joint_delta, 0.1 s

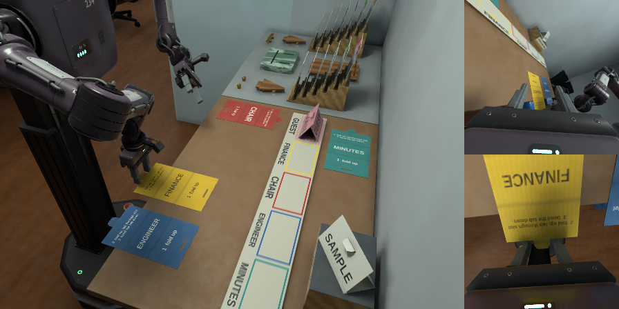R joints 81 12 -125 118 -60 -25 13, 239 -45 7, 0 0 -100, -1 -100 0, 48. L joints 20 97 -98 122 41 35 -72, 306 240 150, 60 -77 -20, -30 -45 84, 56. Torso joints 779. Base. Camera 765 -692 783, -24 71 -66, 94 33 0

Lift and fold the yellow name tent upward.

R499500499501500496503500 B500500500
